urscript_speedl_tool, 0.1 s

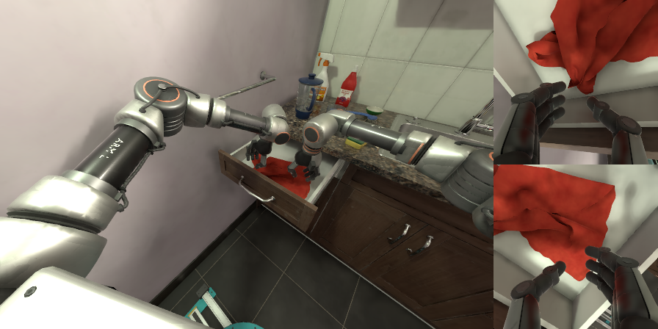R 223 481 478, 3 99 17, 100 -3 1, 30, tips 0 -25 145, 23 23 147, 0 23 146, -23 23 146. L 38 481 559, -24 96 15, 36 23 -90, 32, tips 0 26 145, 23 -24 146, 0 -24 147, -23 -24 146. Base. Head 15 42. Camera 612, 0 67 75, 100 0 0

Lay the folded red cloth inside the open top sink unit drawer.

speedl(in_tool([-0.061, 0.128, -0.008, -0.03, -0.03, 0.19]), a=5) # right
rq_move(193) # right
set_thumb([0.000, 0.000, 0.000]) # right
set_index([0.000, 0.000, 0.000]) # right
set_middle([0.000, 0.000, 0.000]) # right
set_ring([0.000, 0.000, 0.000]) # right
speedl(in_tool([0.114, 0.083, -0.041, 0.02, 0.05, 0.19]), a=5) # left
rq_move(190) # left
set_thumb([0.000, 0.000, 0.000]) # left
set_index([0.000, 0.000, 0.000]) # left
set_middle([0.000, 0.000, 0.000]) # left
set_ring([0.000, 0.000, 0.000]) # left
set_base([0.015, 0.022, 0.18])
set_head([0.00, 0.00])
